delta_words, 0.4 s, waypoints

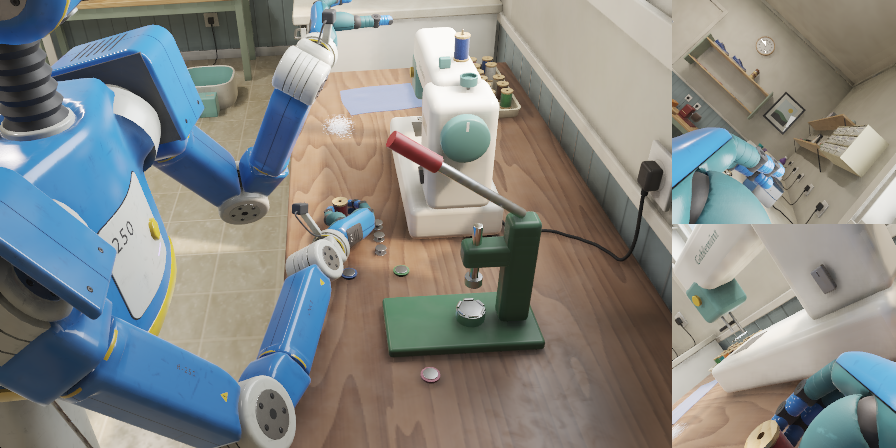R -23 687 1043, -28 24 93, 96 0 29, 22, tips 15 27 124, 21 64 125, 4 65 125. L 33 337 1141, 83 -5 55, 55 18 -82, 96, tips 15 12 123, 21 -106 124, 4 -106 125. Camera 716, -3 57 82, 100 5 0

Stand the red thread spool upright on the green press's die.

R right 1 up 2 near 1 close 16t502519495i500487496m500495499 L right 0 tipaway 0
